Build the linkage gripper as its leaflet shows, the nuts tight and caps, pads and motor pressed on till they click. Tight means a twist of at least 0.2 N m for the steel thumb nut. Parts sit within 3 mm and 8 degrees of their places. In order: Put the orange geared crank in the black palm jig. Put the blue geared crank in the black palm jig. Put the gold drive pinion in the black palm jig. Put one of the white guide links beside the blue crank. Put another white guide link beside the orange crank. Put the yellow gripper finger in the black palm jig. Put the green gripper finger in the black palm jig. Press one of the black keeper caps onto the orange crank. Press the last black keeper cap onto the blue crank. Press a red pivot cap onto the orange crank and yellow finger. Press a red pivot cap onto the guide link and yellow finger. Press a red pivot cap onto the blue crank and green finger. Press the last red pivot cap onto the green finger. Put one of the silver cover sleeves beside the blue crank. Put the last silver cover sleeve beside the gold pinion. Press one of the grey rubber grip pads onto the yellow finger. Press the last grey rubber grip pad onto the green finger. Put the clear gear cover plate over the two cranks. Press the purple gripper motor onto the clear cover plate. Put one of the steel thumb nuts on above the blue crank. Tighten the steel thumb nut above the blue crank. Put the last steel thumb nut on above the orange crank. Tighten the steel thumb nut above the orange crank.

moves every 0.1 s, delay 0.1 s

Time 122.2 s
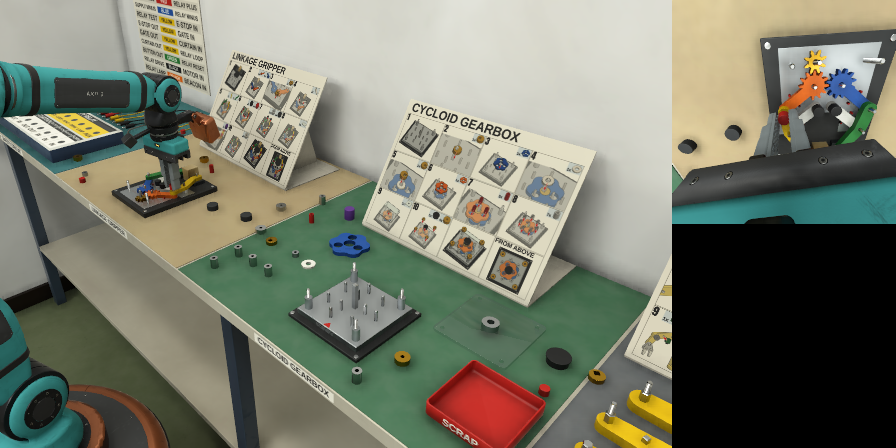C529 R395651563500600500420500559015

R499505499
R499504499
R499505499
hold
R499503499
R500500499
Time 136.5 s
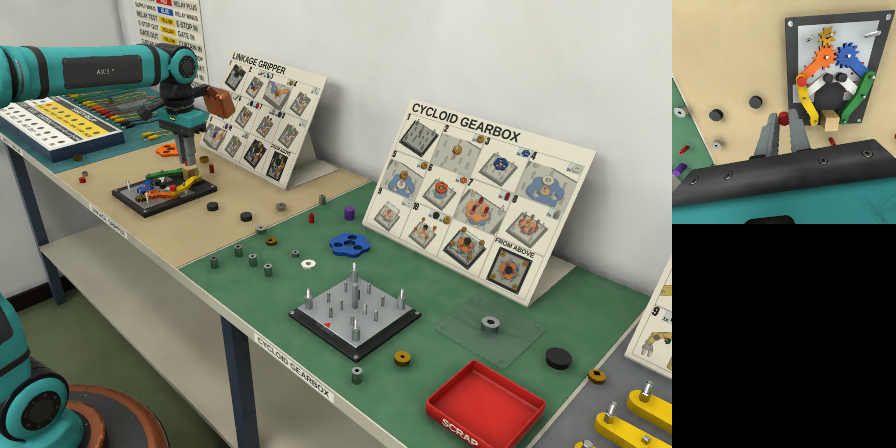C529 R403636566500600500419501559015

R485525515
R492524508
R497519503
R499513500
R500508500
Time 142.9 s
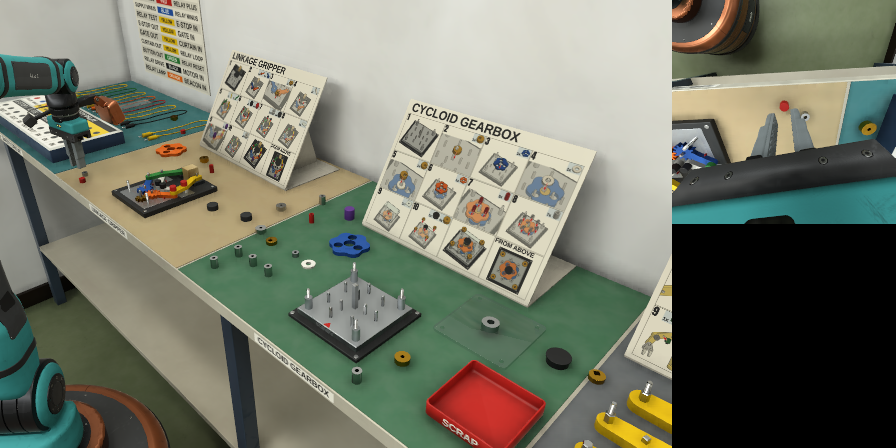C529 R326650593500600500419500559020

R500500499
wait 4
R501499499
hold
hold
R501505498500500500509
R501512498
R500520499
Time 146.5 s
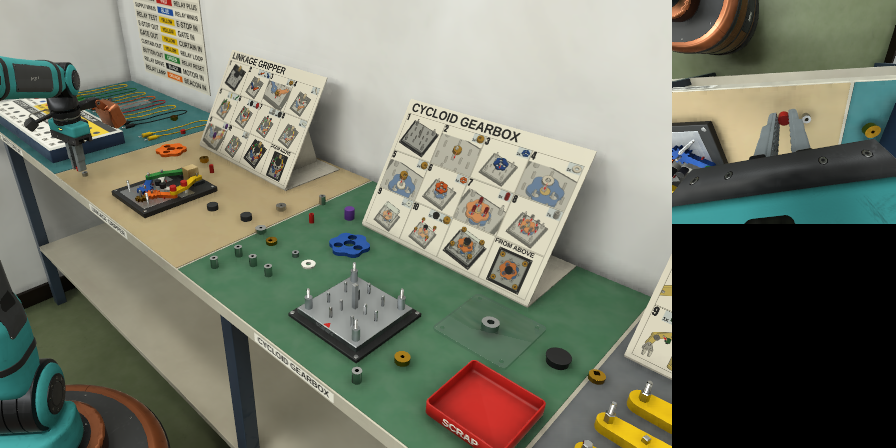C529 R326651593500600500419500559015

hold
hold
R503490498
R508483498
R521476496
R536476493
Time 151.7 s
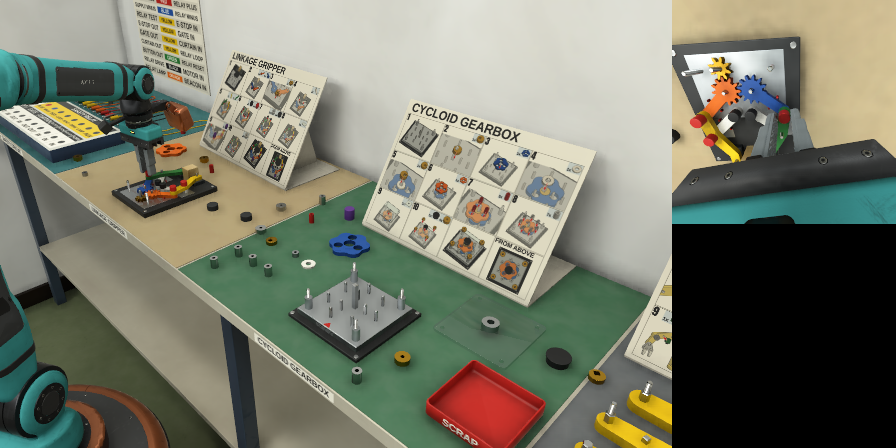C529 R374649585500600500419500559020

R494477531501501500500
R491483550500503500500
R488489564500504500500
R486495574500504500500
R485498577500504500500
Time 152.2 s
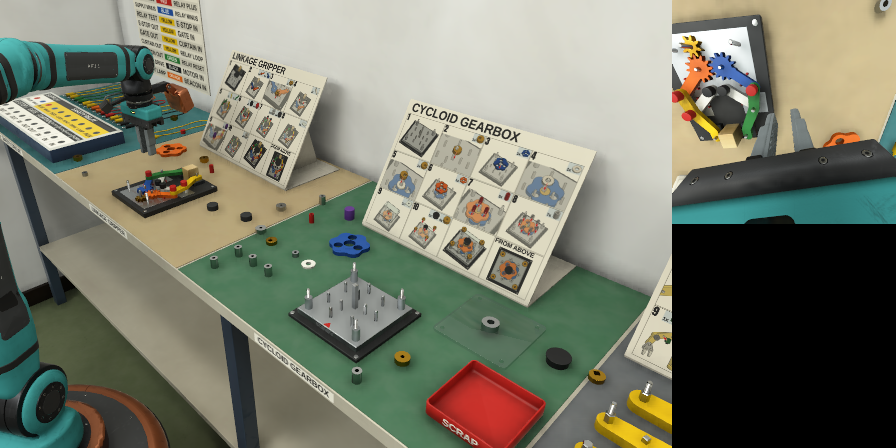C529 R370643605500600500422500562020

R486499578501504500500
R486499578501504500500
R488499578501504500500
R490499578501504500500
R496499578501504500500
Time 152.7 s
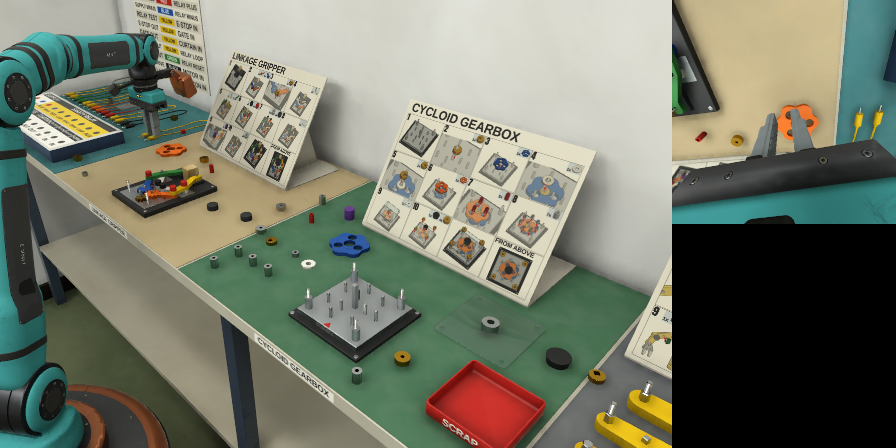C529 R365643638500600500425500566020

R501499575500504500500
R507499571500504500500
R512499564
R515500557501503500500
R516501549501503500500
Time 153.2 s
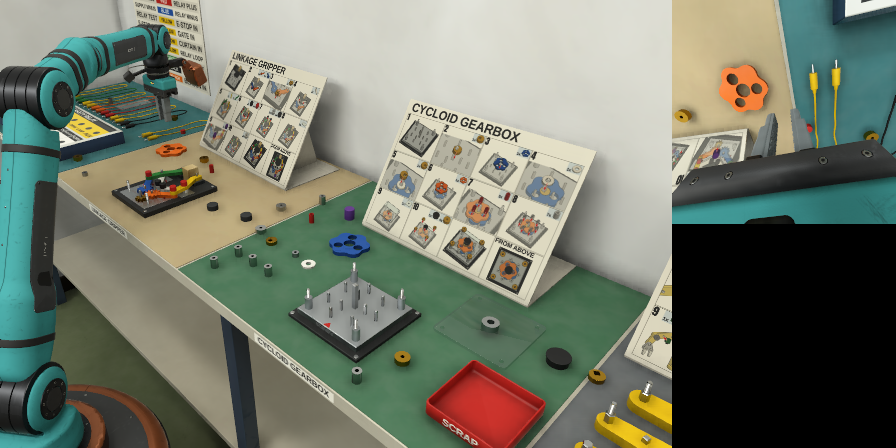C529 R368643667501600499429501570020

R515504542
R512507533501502500500
R509511523
R505513513
R503512506
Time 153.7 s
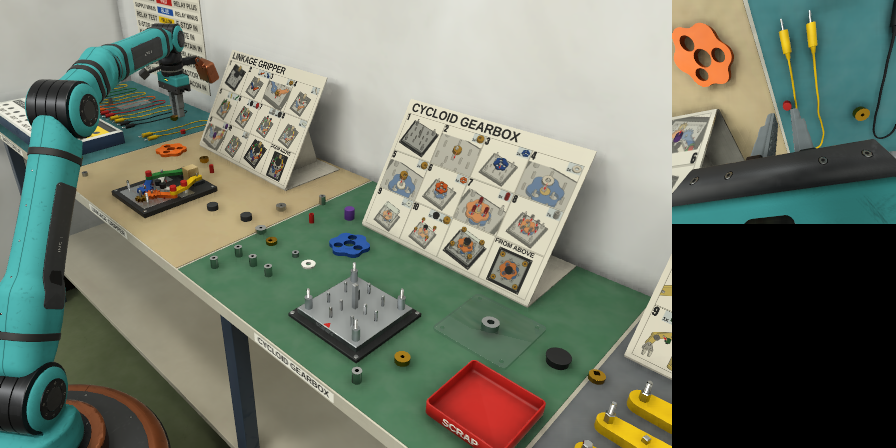C529 R373647681501600500431500572020

R501509501
R501505499
R500503499
hold
hold
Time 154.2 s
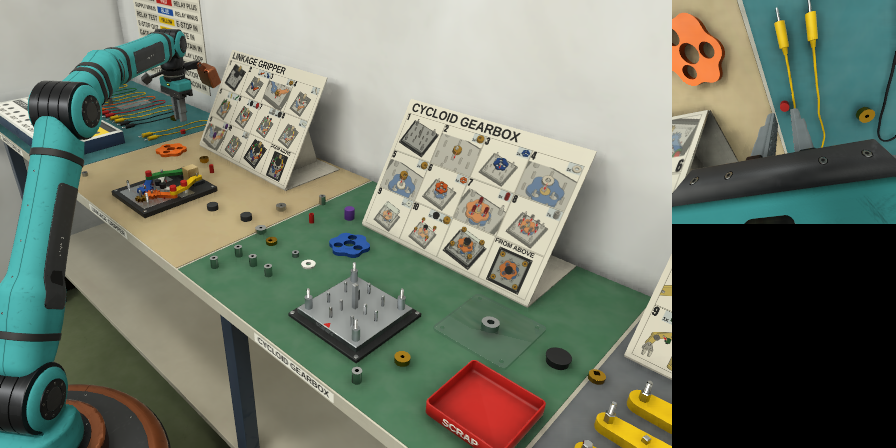C529 R373650682501600500431500572020

hold
hold
R501505499500500501509
R500512499
R500519499
R500521499
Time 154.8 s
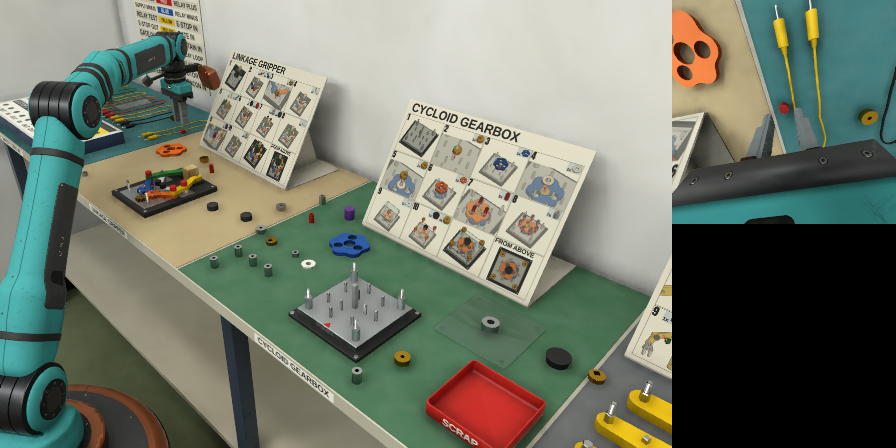C529 R373653682500600500431500572029

R500518499
R500514499
R500508499
hold
hold
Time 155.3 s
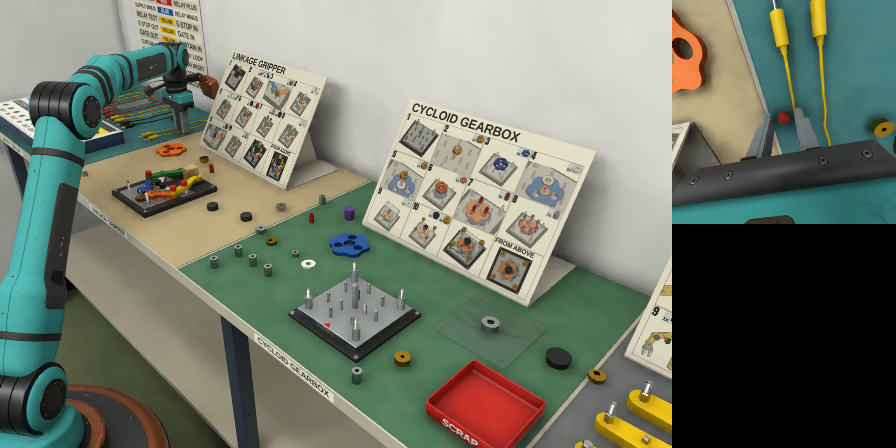C529 R373659682500600500431500572029

R501499499
hold
hold
R500499499500500500471
hold
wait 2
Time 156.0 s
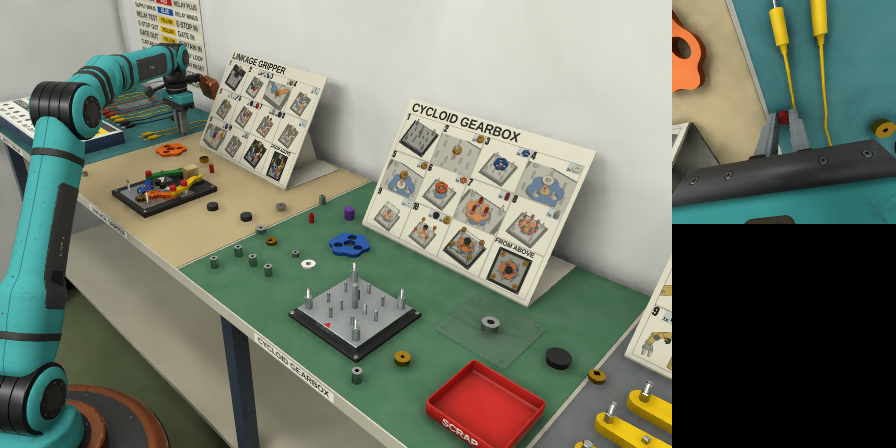C529 R373659682500600500431500572015

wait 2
R500494499
R500487499
R501479498
R501475498
R501476498
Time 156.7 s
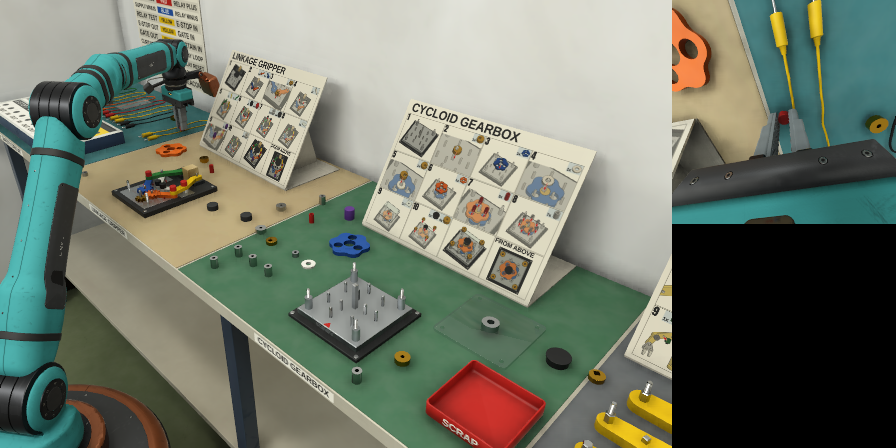C529 R373655682500600500431500572015

R500482499
R500488499
R500493499
hold
hold
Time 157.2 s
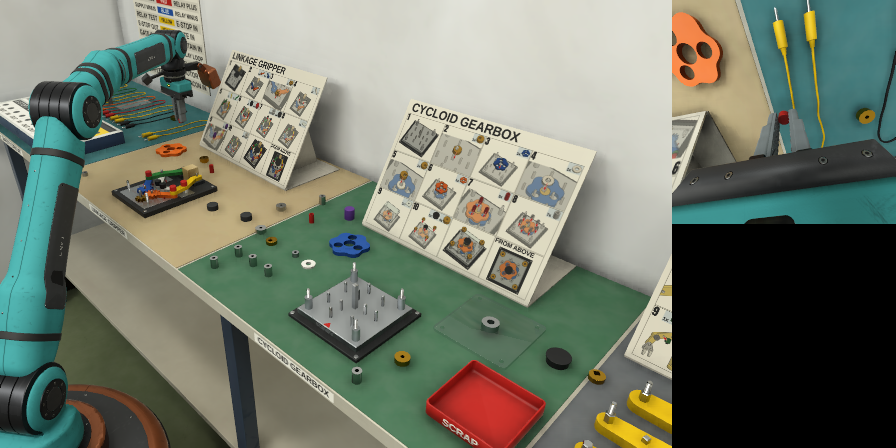C529 R373650682500600500431500572015

hold
R500490496
R498481490
R493474475
R487474459
R483481441
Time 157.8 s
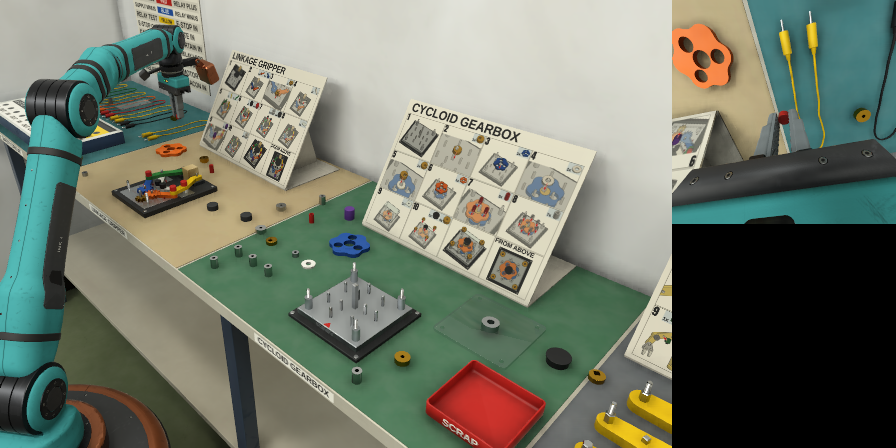C529 R371644676500600500431500572015

R482488428
R487495420
R495497417
R505498417
R513498418
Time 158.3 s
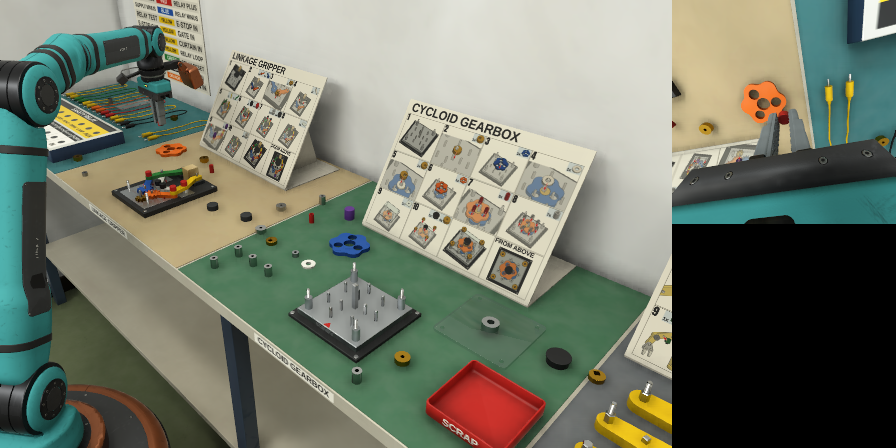C529 R366641645500600500431500572015

R519499419
R522499420
R523499424
R521498429
R519499436
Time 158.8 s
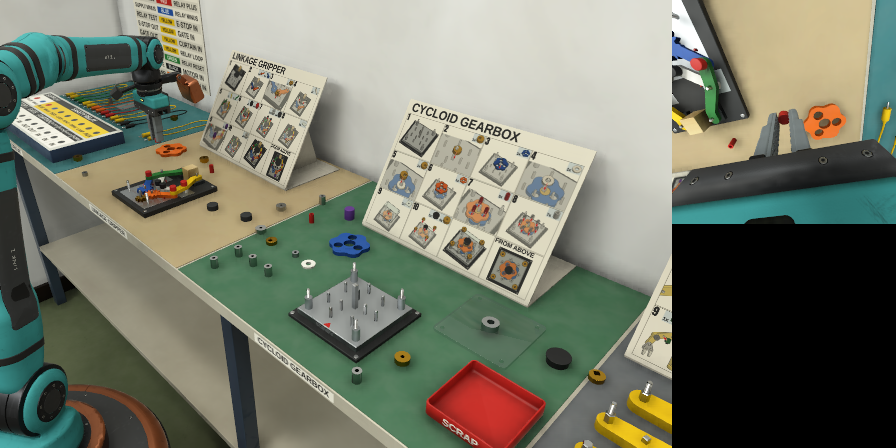C529 R374641613499600501431499572015

R518499442
R515501450
R513502457
R510506467
R507509477
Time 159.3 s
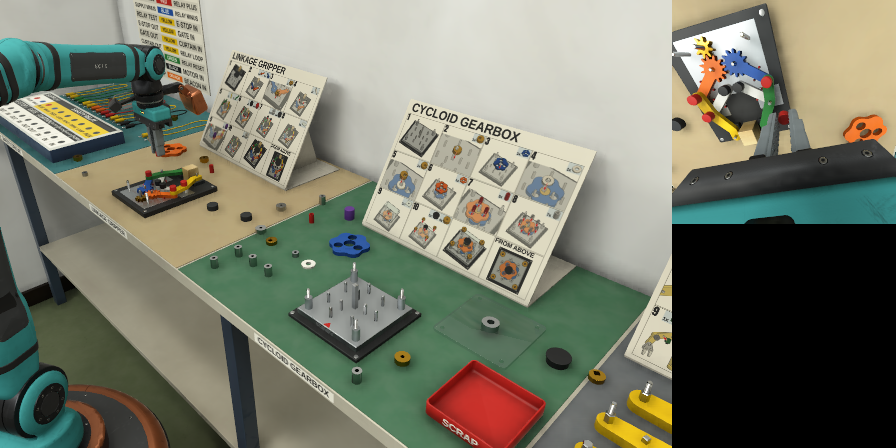C529 R380642593500600500431499572015

R504510487
R501509494
R500507497
R500505499
R500503499
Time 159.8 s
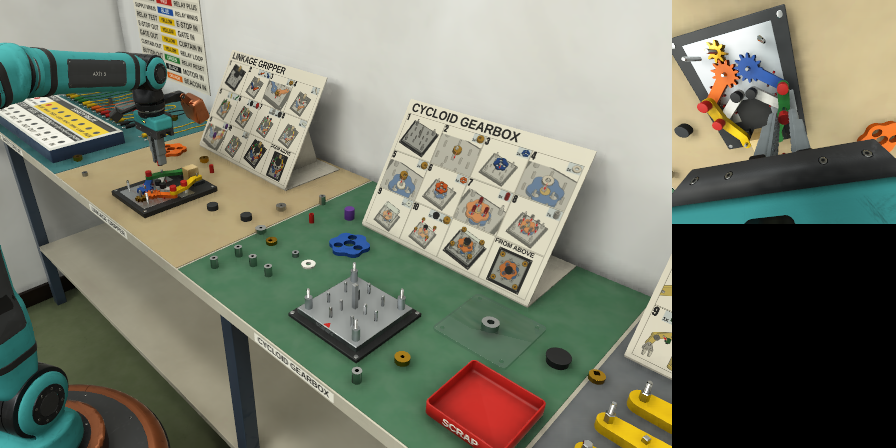C529 R381646590500600500431500572015

R500502499
hold
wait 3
R500500499
R500502499
R500504499
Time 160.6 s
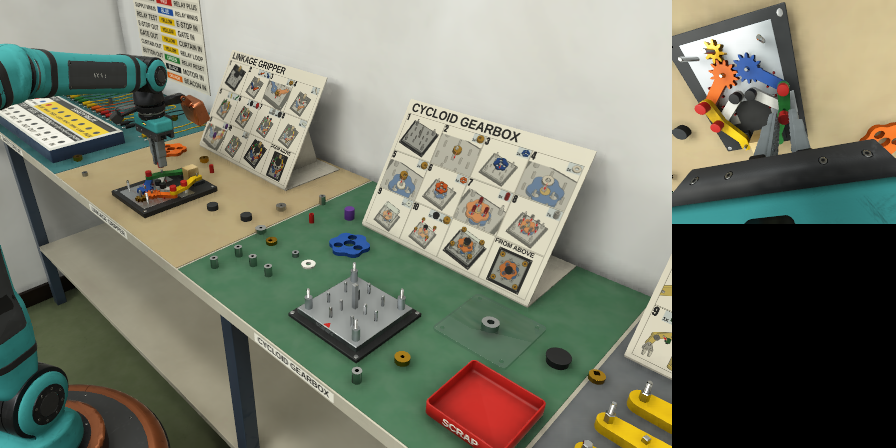C529 R381647590500600500431500572015

R500506500
R500506500
R500506499
R499506499
R499505499
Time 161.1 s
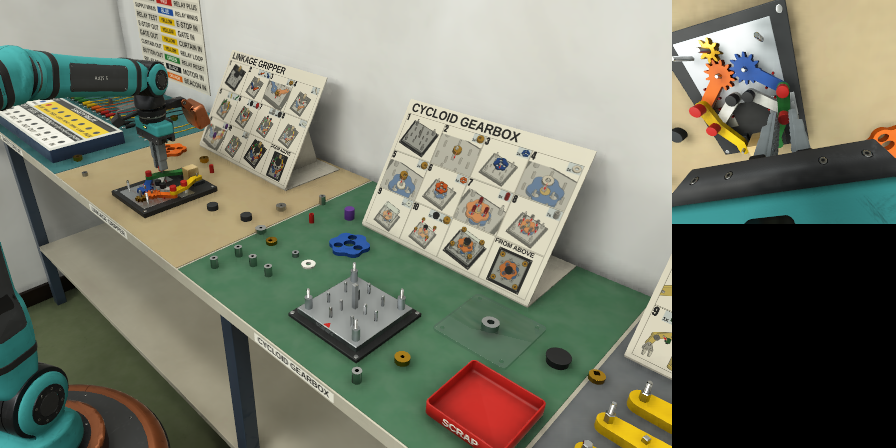C529 R381650590500600500431500572015

R499505499
R500504499
hold
R500504499
R500502499
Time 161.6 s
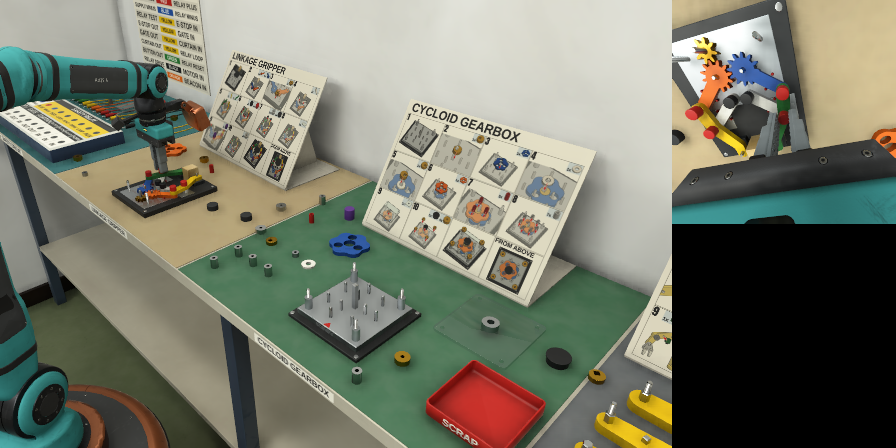C529 R381651590500600500431500572015

R500500499
R500498499
hold
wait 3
R499499499500500500514
R500499499500500500505
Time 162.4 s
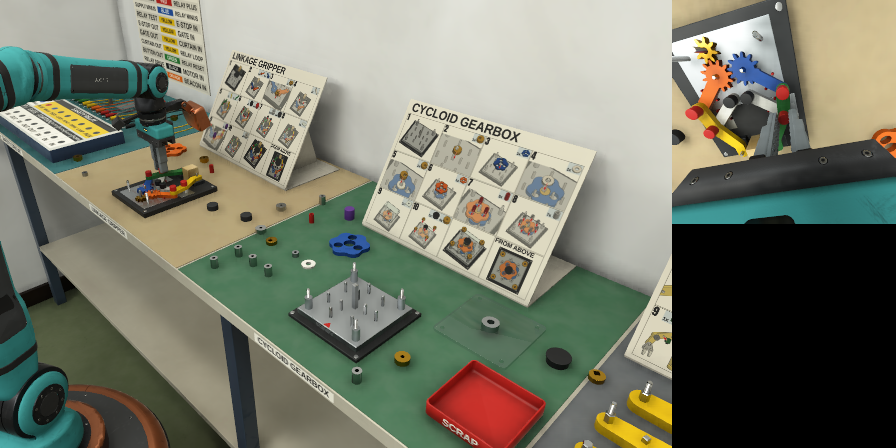C529 R381651590500600500431500572027

hold
hold
R500496499
R499490499
R494483500
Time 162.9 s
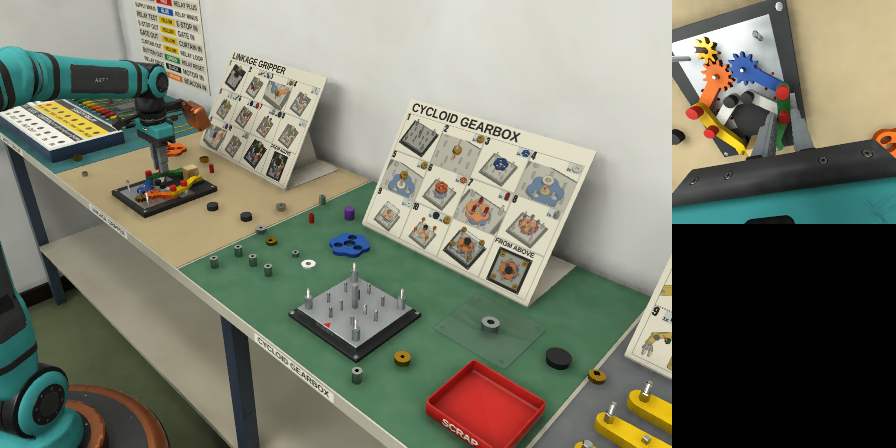C529 R381650590500600500431500572020

R484478502
R469478506
R450482511
R436489514
R427494516
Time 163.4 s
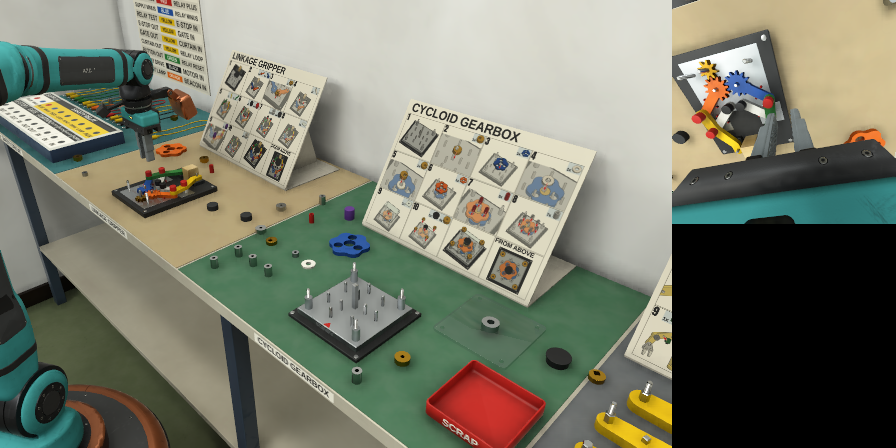C529 R367643593500600500431500572020

R426498515
R429499515
R435500514
R442501512
R448502510
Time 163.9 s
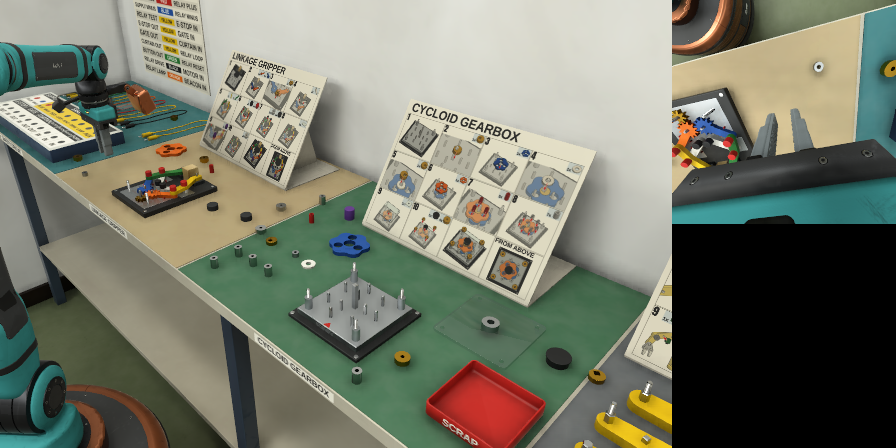C529 R339643600501600500431501572020

R455504509
R464507507
R475512505
R485514502
R493512500
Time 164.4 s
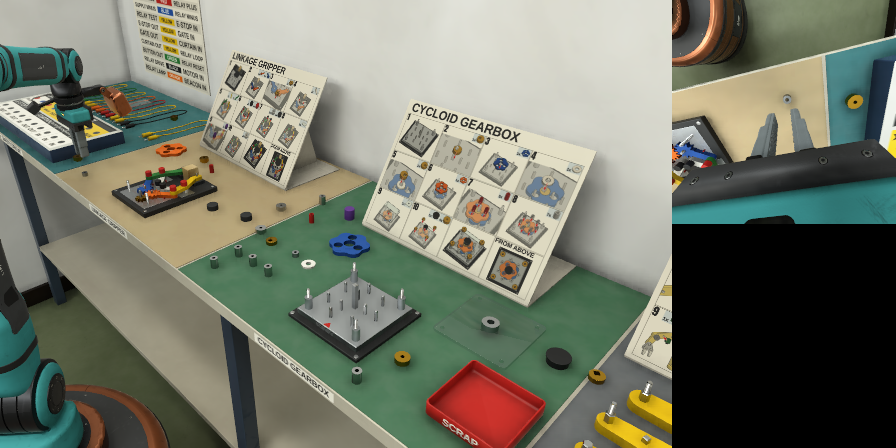C529 R325647603500600500431500572020

R498509499
R500505499
R501503499
hold
hold
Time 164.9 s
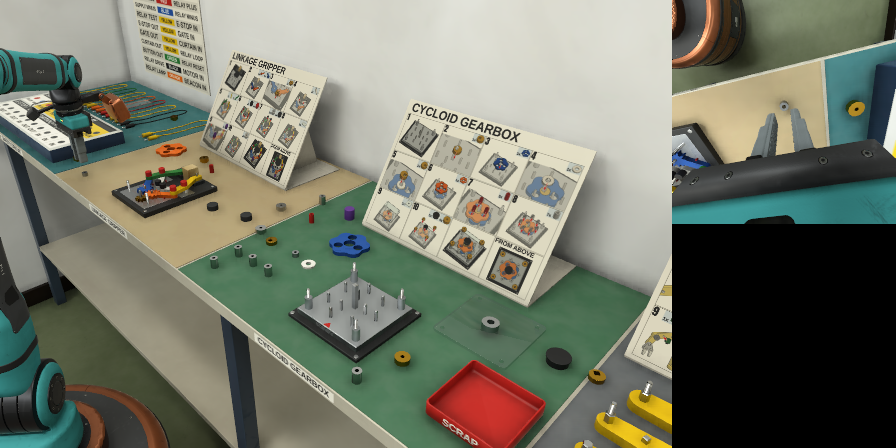C529 R324650603500600500431500572020

hold
R500506499500500500508
R499513498
R499521498
R499522498
R500520498
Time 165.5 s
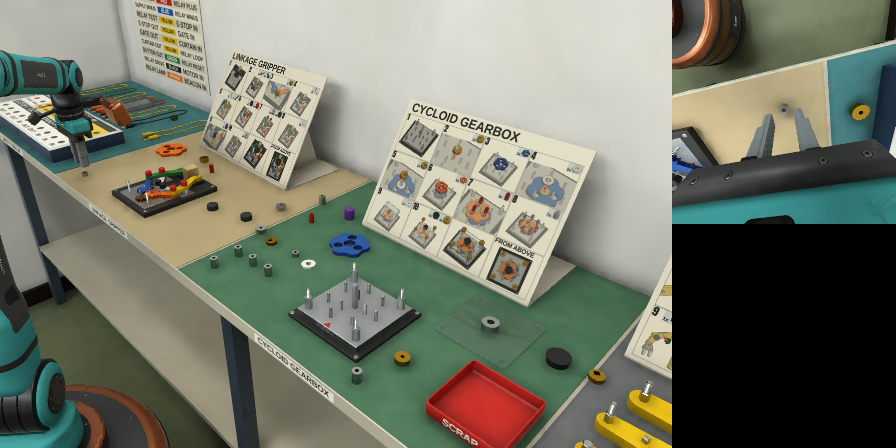C529 R324654603500600500431500572028

R500515499
R501509499
R501505499
hold
hold
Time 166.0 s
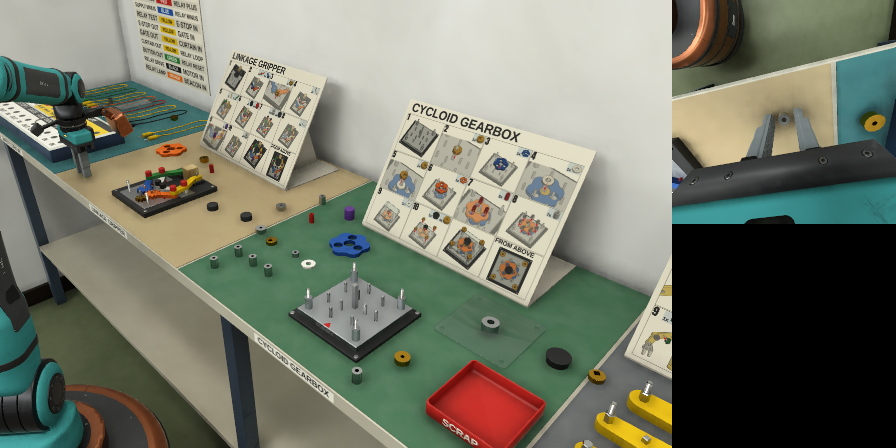C529 R324660603500600500431500572028

hold
R500498499501500500472
hold
hold
hold
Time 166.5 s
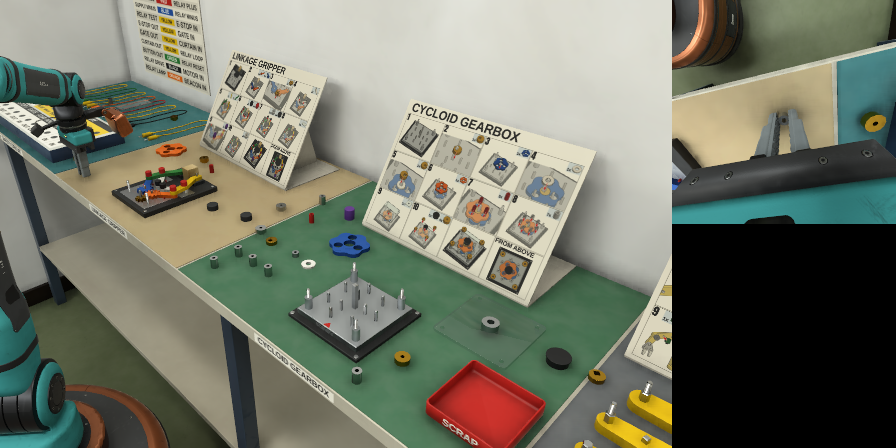C529 R324660603500600500431500572014

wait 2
R500498499
R500491499
R500483499
R501477499
R501476498
R501480499
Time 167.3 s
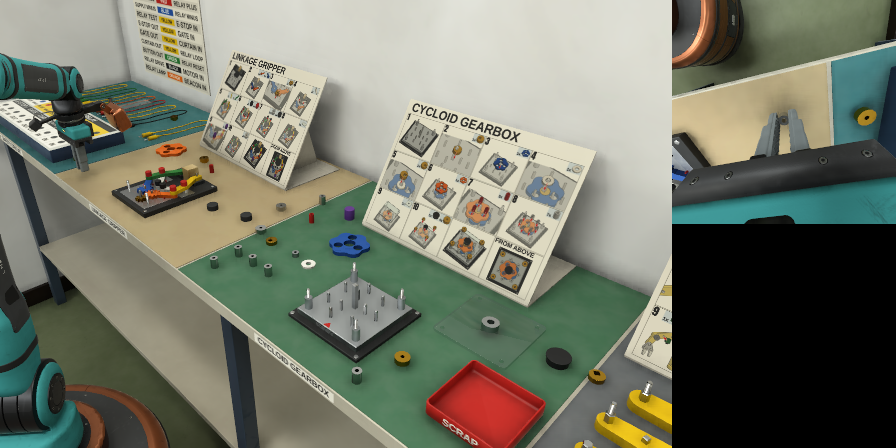C529 R324654603500600501431500572014

R500484499
hold
hold
hold
hold
R503490497500501500500
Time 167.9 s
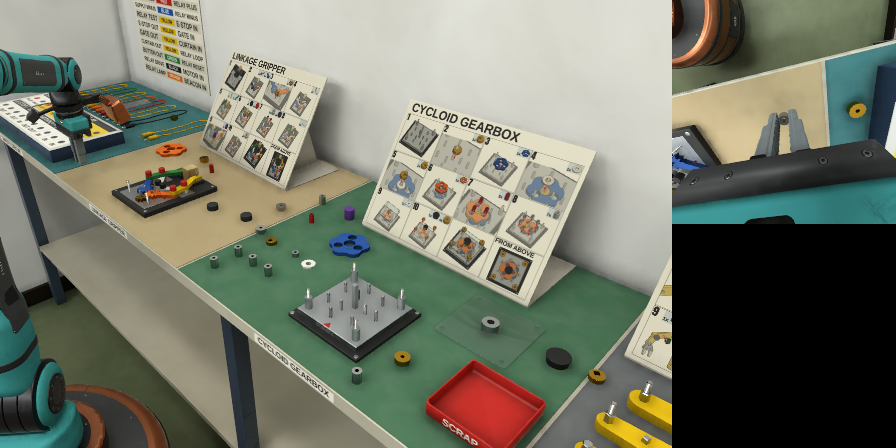C529 R324651603500600500431500572014

R507482493
R519476485
R531476475500502500500
R545482465500503500500
R554488458500503500500
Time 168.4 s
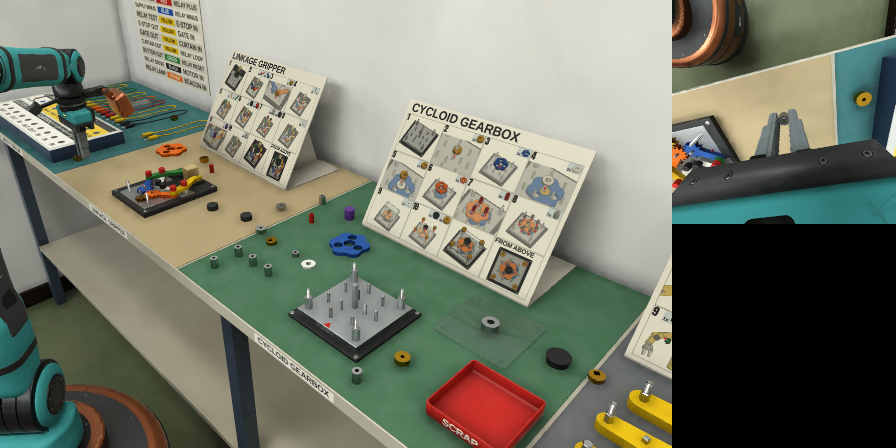C529 R332643597500600500432499574014

R556494456500503499500
R555498457499503499500
R549499461499503499500
R545500466499503499500
R539501470
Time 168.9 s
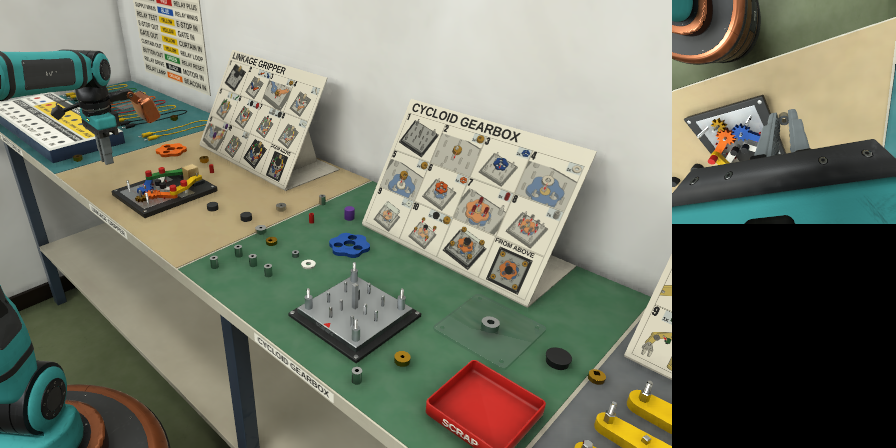C529 R353642580499600500436499577014

R533502474500502499500
R526505479
R518507485
R511508491
R505508495
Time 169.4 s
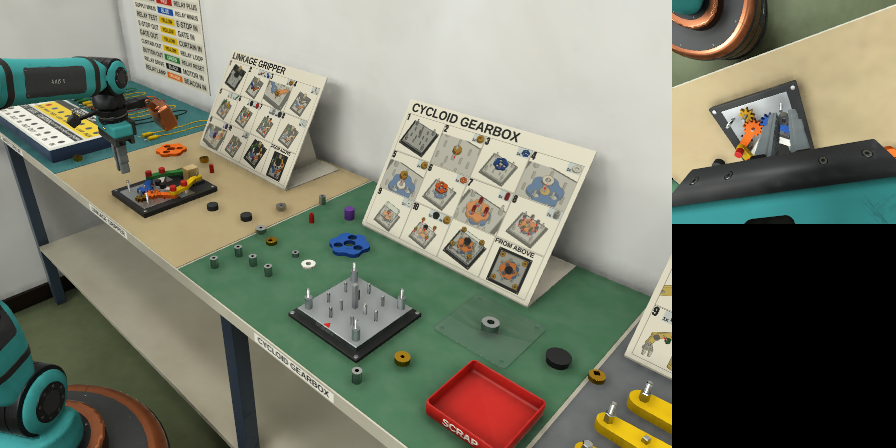C529 R364644572500600500437500578014

R502506498
R500505499
hold
R499502499
hold
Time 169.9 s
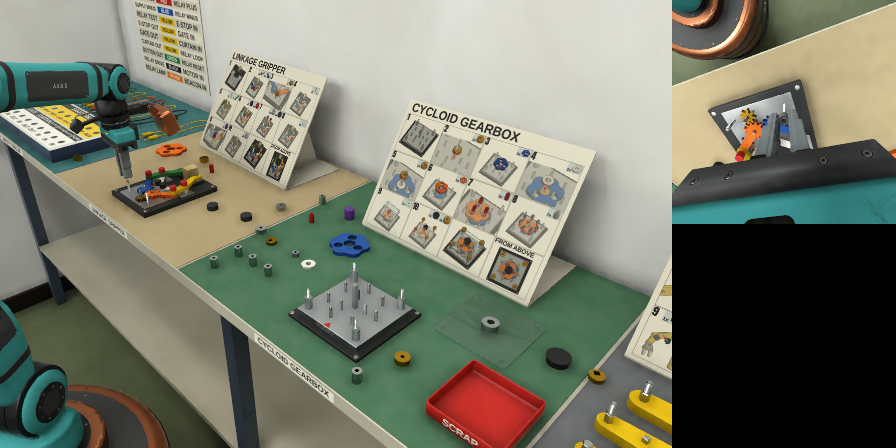C529 R364647572500600500437500578014

R500500499
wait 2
R500500499
R500502499
R499505499
R499506499
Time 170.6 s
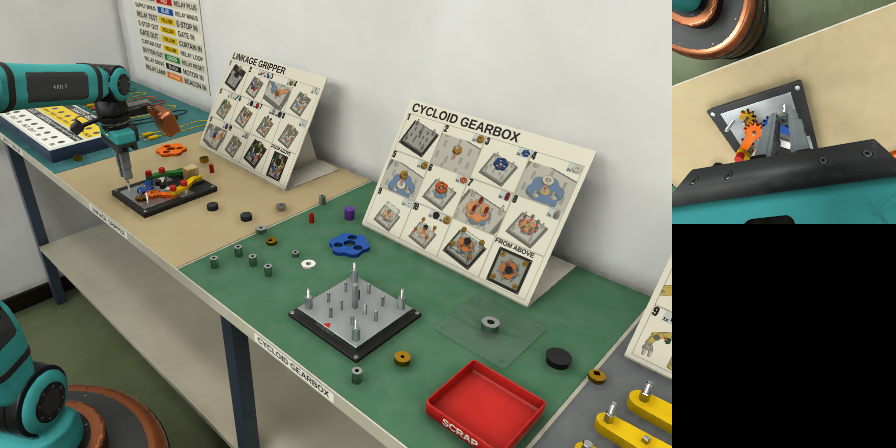C529 R364648572500600500437500578014

R499506499
R500506499
R500506500
R500507499
R500507499
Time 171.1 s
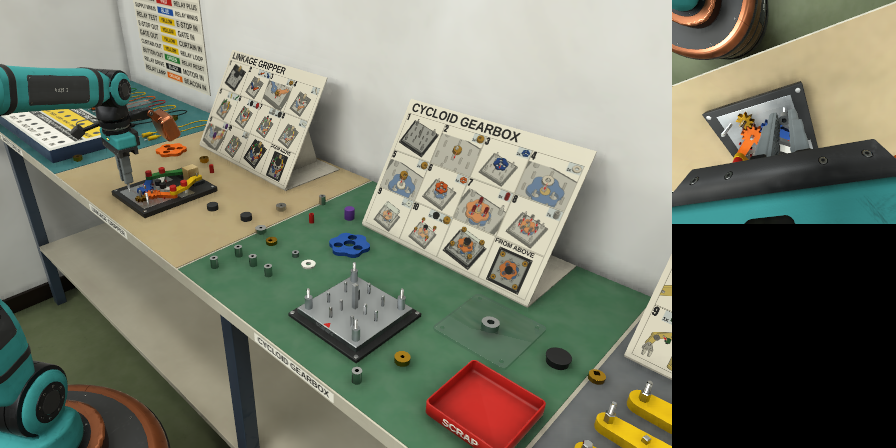C529 R364651572500600500437500578014

R500506499
R500506499
R500506499
R500506499
R500506499
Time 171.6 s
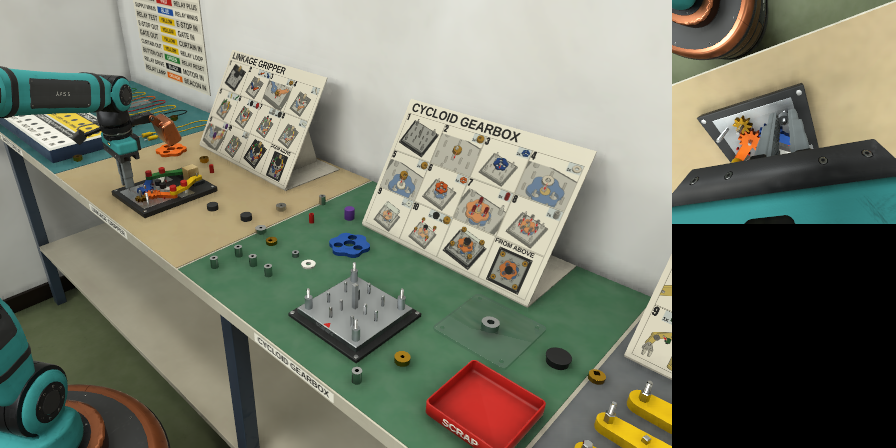C529 R364654572500600500437500578014

R500507499
R500507499
R500505499
hold
hold
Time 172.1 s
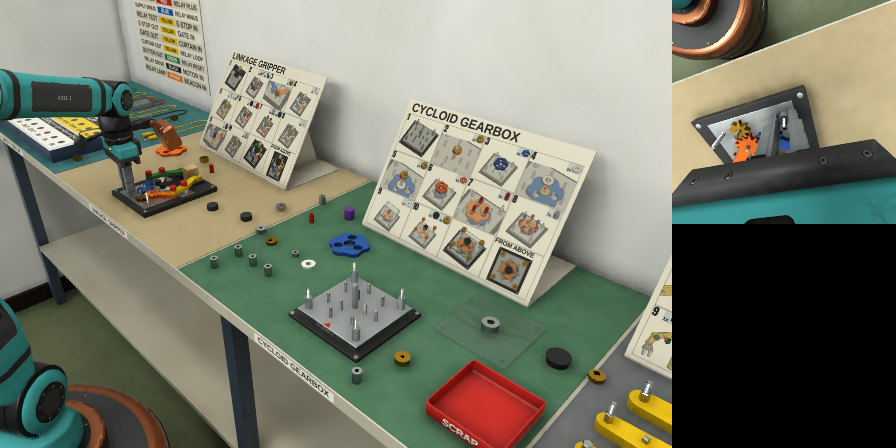C529 R364657572500600500437500578014

hold
R500499499500500500515
R500499499500500500505
hold
R500493499
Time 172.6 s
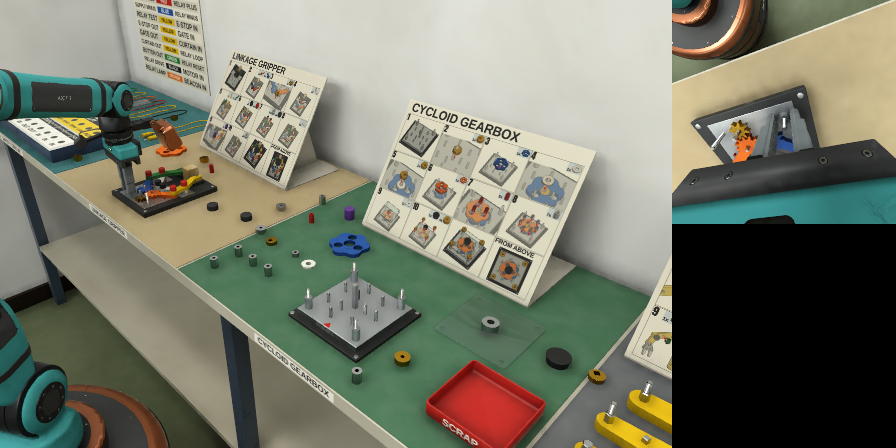C529 R364657572500600500437500578019

R500486499
R500477499
R501471498
R509470493500498500500
R521471486500495500500
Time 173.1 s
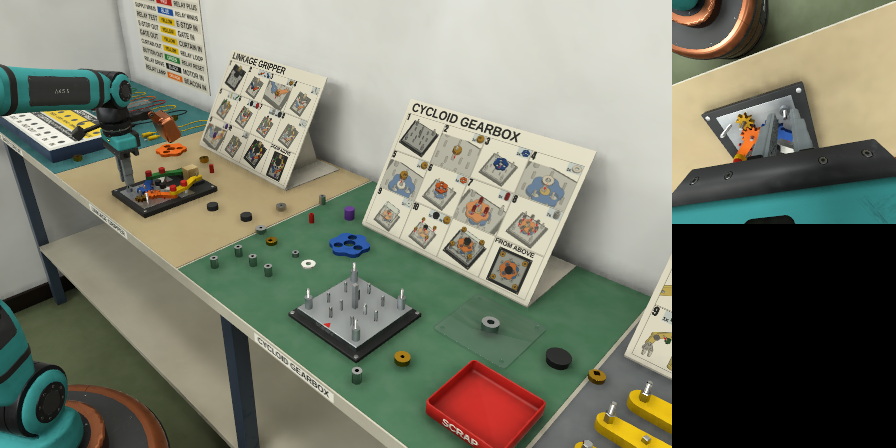C529 R365648571500600500437500578019

R539478474500491500500
R553486465500488500500
R563493459500486500500
R567497456500485499500
R569498455500484499500
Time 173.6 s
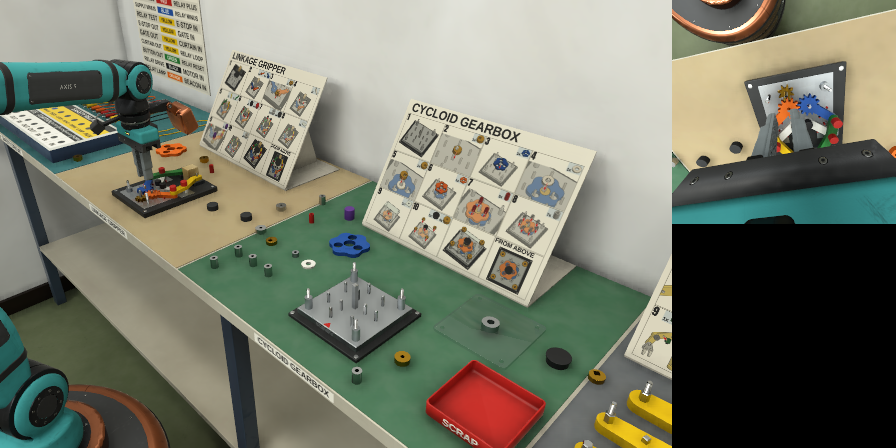C529 R385643558499600500425499566019

R570499454500484499500
R570500454499484499500
R570500454499484499500
R570500454499484499500
R570499454500484499500
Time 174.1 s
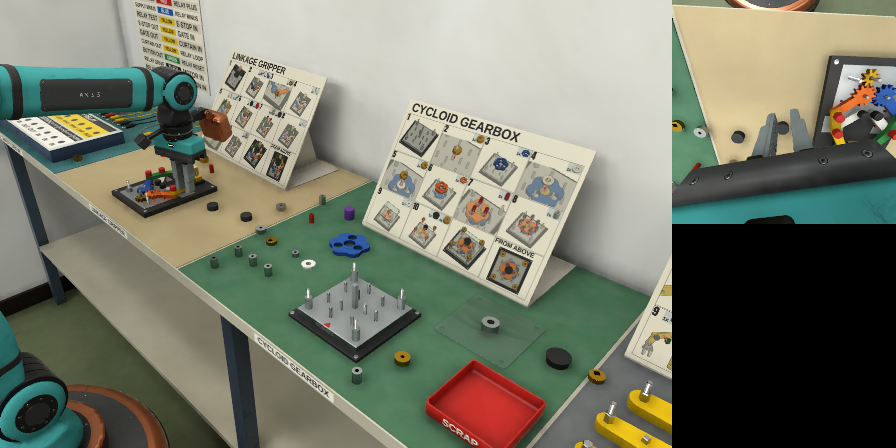C529 R414643539499600500412499547019

R570499454500484499500
R570499454499484499500
R570500454499484499500
R569500455499484499500
R566500457499485499500
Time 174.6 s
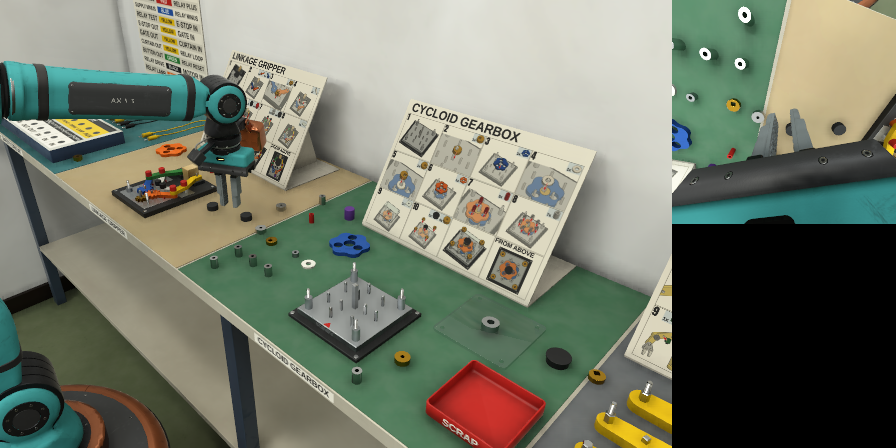C529 R442642521499600501403499526019

R561500460499486499500
R555501463499487499500
R549501467499489499500
R542503472499490499500
R536506477500492499500
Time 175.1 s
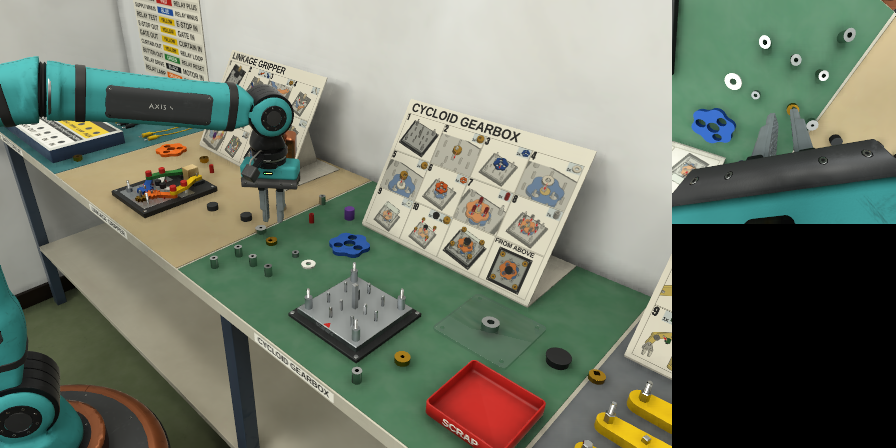C529 R465643505499600500400499508019

R526511483500494499500
R517514488500496499500
R508513493
R503510497
R500507499
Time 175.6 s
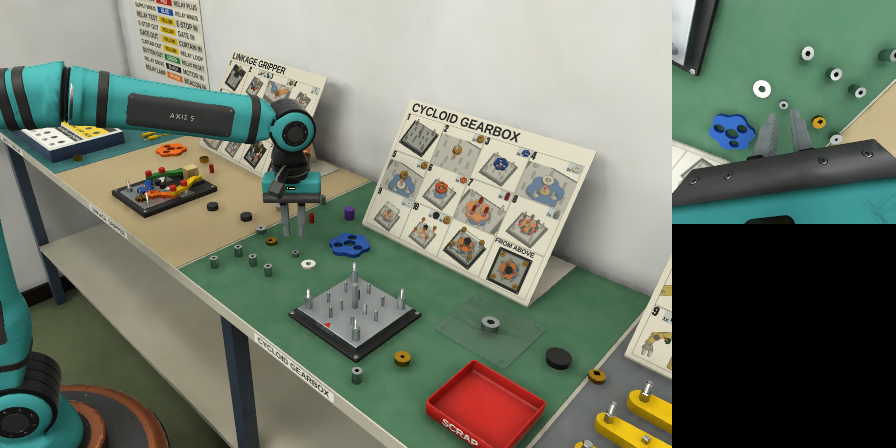C529 R472648501500600500400500502019

R499504500
R499502500
hold
hold
hold
hold
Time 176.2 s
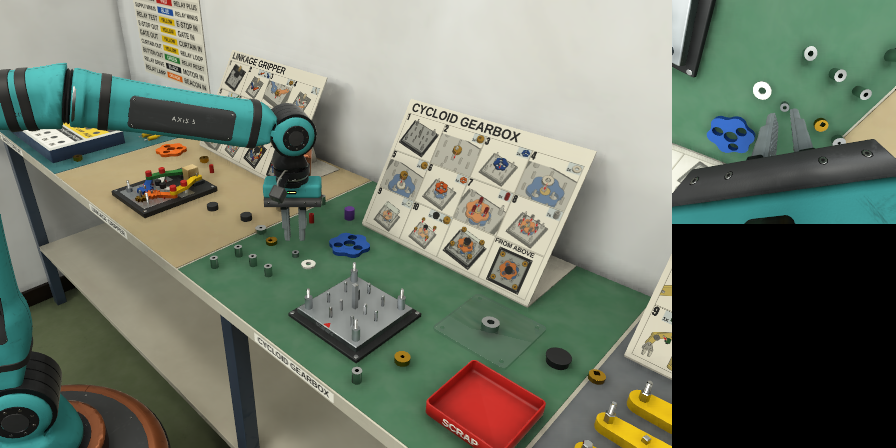C529 R473650501500600500400500502019

hold
R498499500
hold
R497498500
R498498500
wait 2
R499506500500500500509
R499513500
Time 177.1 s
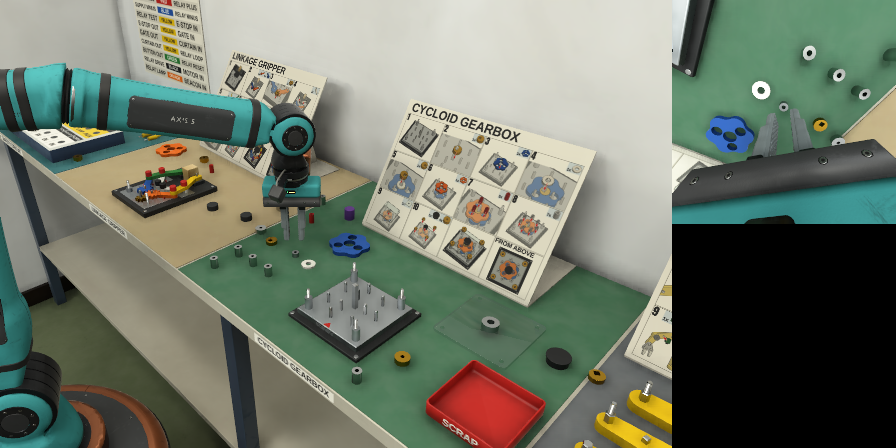C529 R472650501500600500400500502019

R498521500
R498523500
R499520500
R499515500
R499509500
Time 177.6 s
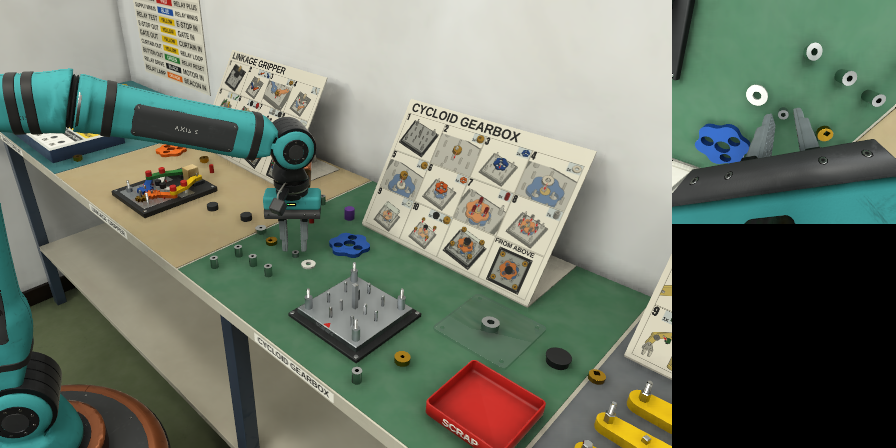C529 R472658501500600500400500502028

hold
hold
hold
hold
R499499499500500500472
hold
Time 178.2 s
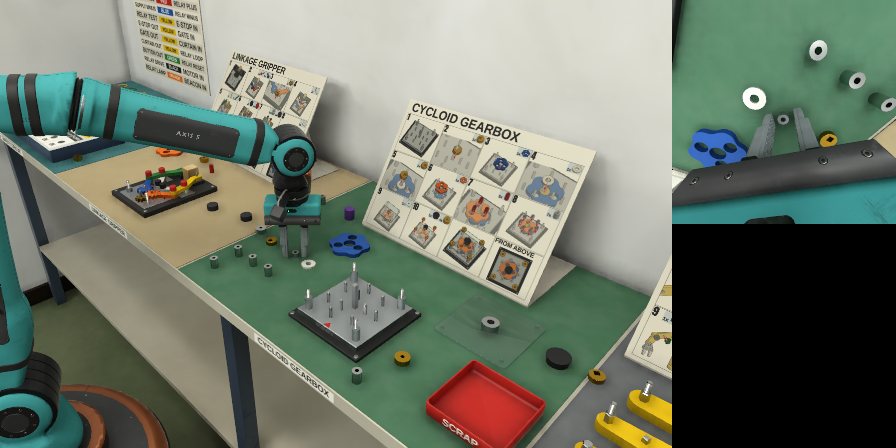C529 R472660501500600500400500502028

hold
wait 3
R499495500
R499487500
R499480500
R499475500
